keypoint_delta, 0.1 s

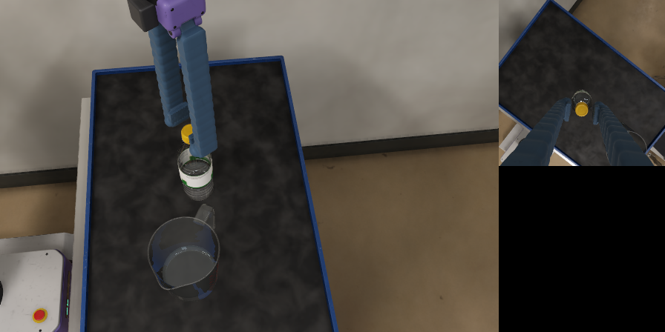R -88 708 479, 0 100 0, 62 0 -79, 50. Camera 1897, 2 87 50, 100 -2 0

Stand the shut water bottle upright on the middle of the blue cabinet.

R500501500494500507506500493
